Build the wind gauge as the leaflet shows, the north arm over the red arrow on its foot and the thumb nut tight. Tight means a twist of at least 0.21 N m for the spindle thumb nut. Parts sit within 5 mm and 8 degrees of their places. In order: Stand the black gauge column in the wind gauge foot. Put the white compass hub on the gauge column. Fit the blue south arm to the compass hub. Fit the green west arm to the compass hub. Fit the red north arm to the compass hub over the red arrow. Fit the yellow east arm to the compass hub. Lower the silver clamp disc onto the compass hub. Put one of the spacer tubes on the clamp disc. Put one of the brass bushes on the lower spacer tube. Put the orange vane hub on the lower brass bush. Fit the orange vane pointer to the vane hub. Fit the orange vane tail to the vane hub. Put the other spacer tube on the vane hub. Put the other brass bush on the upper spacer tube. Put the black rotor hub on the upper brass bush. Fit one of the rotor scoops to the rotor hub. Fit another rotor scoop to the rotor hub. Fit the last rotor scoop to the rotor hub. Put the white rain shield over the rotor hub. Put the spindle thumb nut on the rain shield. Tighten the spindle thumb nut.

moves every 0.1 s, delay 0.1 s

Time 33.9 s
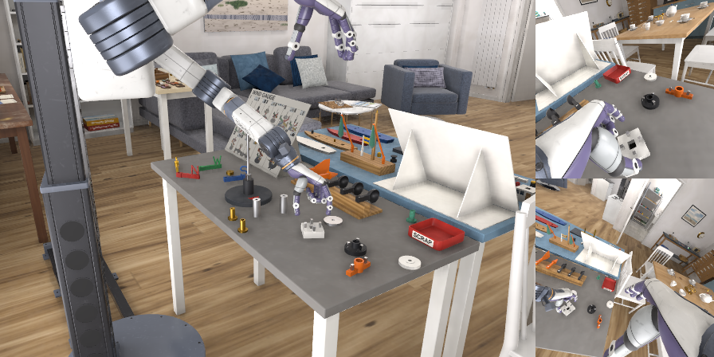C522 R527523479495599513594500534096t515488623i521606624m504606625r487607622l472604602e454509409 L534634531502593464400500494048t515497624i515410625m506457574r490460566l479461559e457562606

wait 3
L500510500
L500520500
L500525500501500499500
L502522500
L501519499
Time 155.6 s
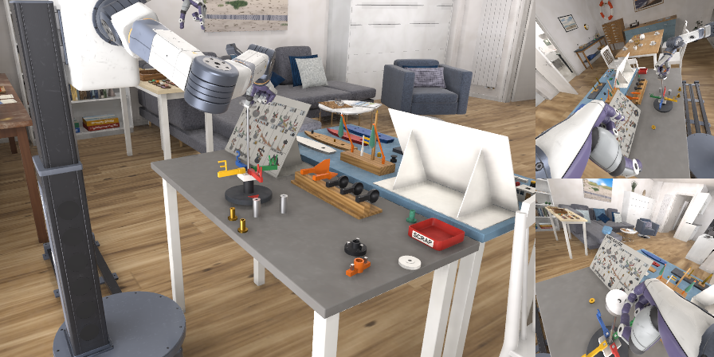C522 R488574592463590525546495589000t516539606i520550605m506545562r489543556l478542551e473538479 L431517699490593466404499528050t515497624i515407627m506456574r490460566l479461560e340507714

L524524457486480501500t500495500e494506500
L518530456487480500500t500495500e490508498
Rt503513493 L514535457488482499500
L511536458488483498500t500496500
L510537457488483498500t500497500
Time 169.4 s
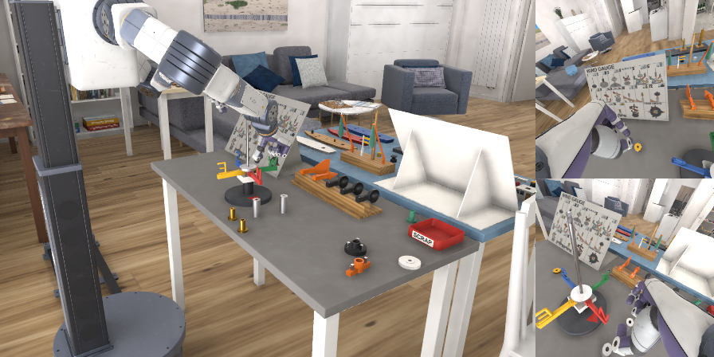C522 R500609564474593527573501569021t516521606i517573607m506543574r490540566l479539559e465527468 L462583638526596488457500410000t515462625i516444626m506456574r490460566l478461559e390568681

R486549487500511500500 L488471545501503502500e477479531
R490538490499509499500 L485471543501503502500e476478529
R492526493499507499500 L481471542501503502500e472477528
R496512497 L479471541501503502500e469476525
L478471540501503502500e467468526
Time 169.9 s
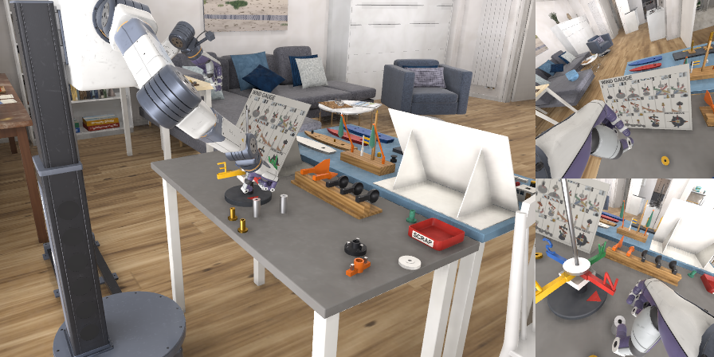C522 R494631559479593531584501555023t516521607i516574607m506543574r490540566l479539559e453543466 L454568661522597488452500412000t515462625i516444626m506456574r490460566l478461559e377556698

R501501500 L476471540502503502500e461461528
L473471538502503502500e458463523
L469470536501502502500e454467517
L467470534501502502500
L466471532501503502500
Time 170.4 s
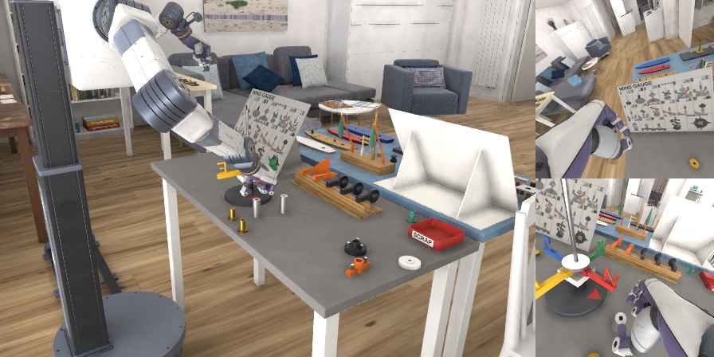C522 R493632558479593531584500554023t516521607i516574607m506543574r490540566l479539559e452545467 L441553681518598489448500415000t515462625i516444626m506456574r490460566l478461559e357539709

L465471531501503502500
L466472532501503502500
L466471533501503502500
L466471532501503502500
L466471532501502502500
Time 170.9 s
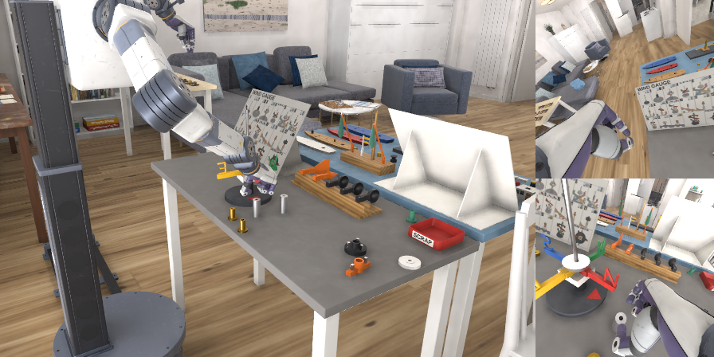C522 R493632558480593531584500554023t516521607i516574607m506543574r490540566l479539559e452545467 L423538697515598490443500418000t515462625i516444626m506456574r490460566l478461559e329521710

L467472531501502501500
L469474529501502501500e454450470
L476480523501502501500e470466476
L485487515
L494494508
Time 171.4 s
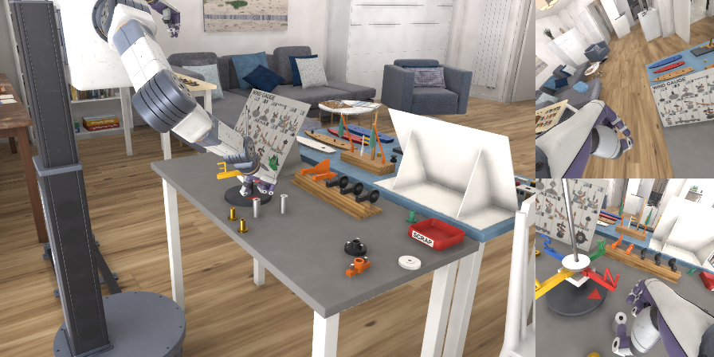C522 R493632558480593531584500554023t516521607i516574607m506543574r490540566l479539559e452545467 L407525712512599492440500420000t515462625i516444626m506456574r490460566l478461559e305498698

hold
hold
hold
hold
R501513501
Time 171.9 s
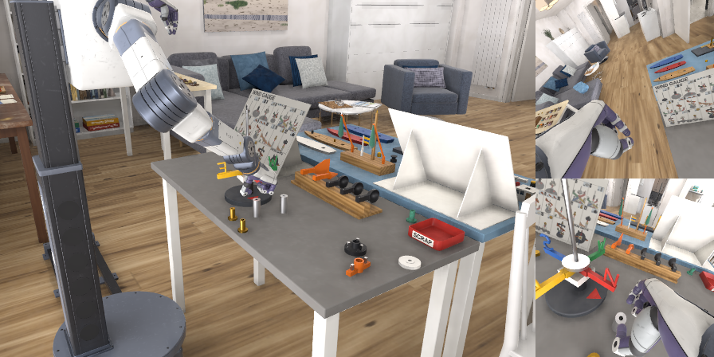C522 R493632558480593531584500554023t516521607i516574607m506543574r490540566l479539559e452545467 L405523714511599492440500420000t515462625i516444626m506456574r490460566l478461559e304496696

R502525502
R502528502
R502522501 L500500500
R501513500
hold
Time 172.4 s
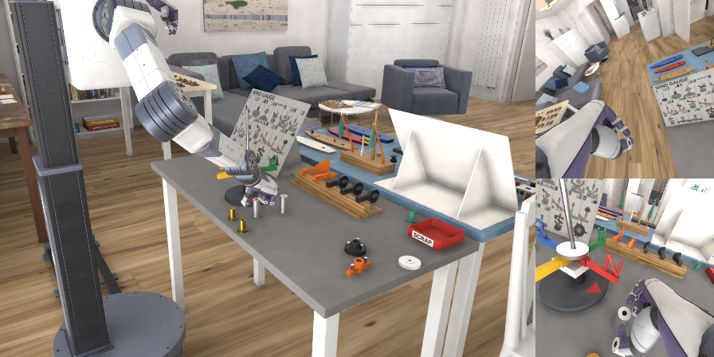C522 R494642559479593531584501554023t516521607i516574607m506543574r490540566l479539559e451551470 L405523714511599492440500420000t515462625i516444626m506456574r490460566l478461559e304496696

hold
hold
hold
Rt501505500i500496501
hold
Ri500495500
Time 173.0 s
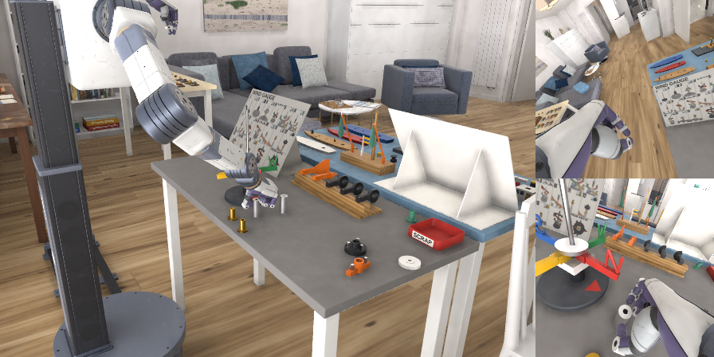C522 R494643559480593531584500554019t516523607i517572608m506543574r490540566l479539559e451552471 L405523714511599492440500420000t515462625i516444626m506456574r490460566l478461559e304496696

Ri501495500
Ri501495500
Rt500497500i501495500
Rt500496500i501495500
Ri500495500
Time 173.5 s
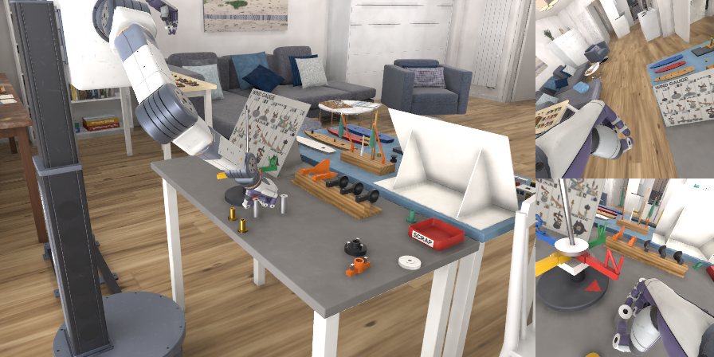C522 R494643559480593531584500554014t517524607i518564608m506543574r490540566l479539559e451552471 L405523714511599492440500420000t515462625i516444626m506456574r490460566l478461559e304496696

Ri500495500
Ri500495500
Ri501495500
hold
Rt500504499i500498498r500500499
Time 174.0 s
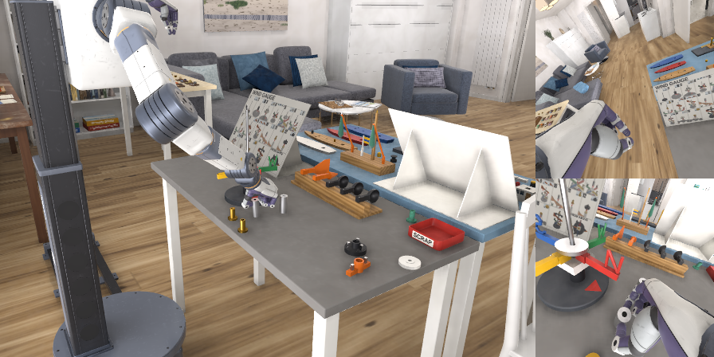C522 R494643559480593531584500554014t517522607i519558609m506543574r490540566l479539559e451552471 L405523714511599492440500420000t515462625i516444626m506456574r490460566l478461559e304496696

Rt500507498i500496497m500500497r500500497l500500498
Rt500509497i501494495
Ri502492495m500500497r500500497l501500497
Rt500506497i502489494m500500497r500500497
R499498501i502489495m500500497l501501497
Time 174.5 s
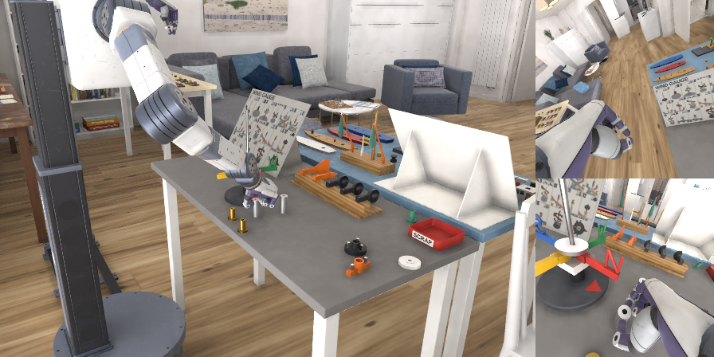C522 R494643559480593531584500554010t518527607i518561609m506543571r490540563l479539557e451552471 L405523714511599492440500420000t515462625i516444626m506456574r490460566l478461559e304496696

R499491500m500500497r500500497
R499483499
R500479499t498504497i502488494m500500497r500501497l500500498
R500481499
R500488500m500500497r500501498l500501498
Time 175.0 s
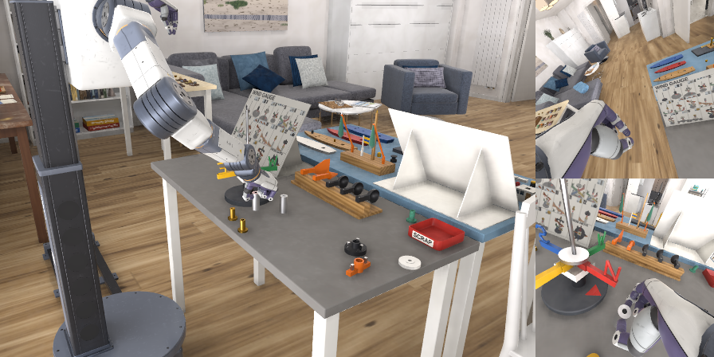C522 R494636559480593531584500554009t519528607i518561609m506544566r490540559l479540553e451548469 L405523714511599492440500420000t515462625i516444626m506456574r490460566l478461559e304496696

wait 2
Rm500501498r500501499l500501499
hold
R500493500
R500480500t498504497m500501500r499501499
R500473500
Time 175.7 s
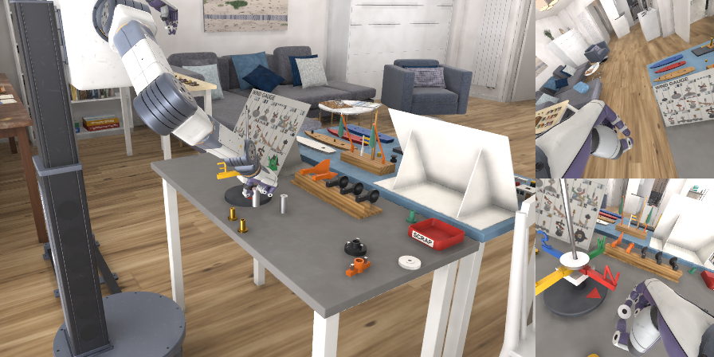C522 R494633559479593531584500554010t518528608i518561609m506544563r490542557l478542551e452546467 L405523714511599492440500420000t515462625i516444626m506456574r490460566l478461559e304496696

R500475500
R500483500
R500492500
hold
hold
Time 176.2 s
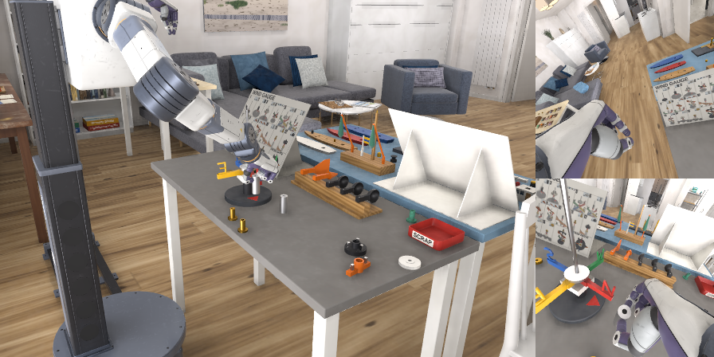C522 R494623559480593531584500554010t518528608i518561609m506545563r489542556l478542551e453538465 L405523714511599492440500420000t515462625i516444626m506456574r490460566l478461559e304496696

hold
B500494506
B500484516
Rt497504496i503488493 B500472528
B499461539
B498450549
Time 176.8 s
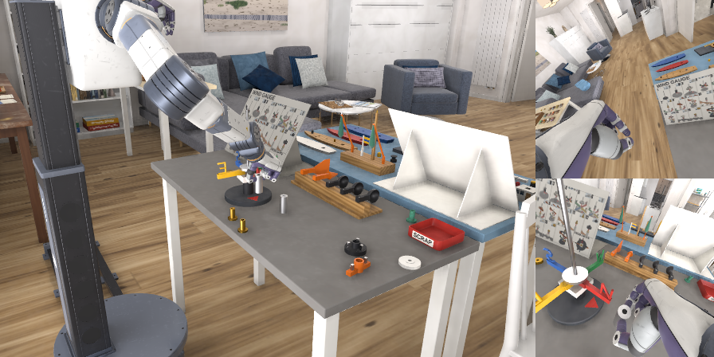C522 R497623560478593530582501558010t518528608i518561609m506545563r489542556l478542551e461538463 L402523711512599492443500418000t515462625i516444626m506456574r490460566l478461559e302496688

B496442556
B493437562
B490433566
B487435566
B483436565
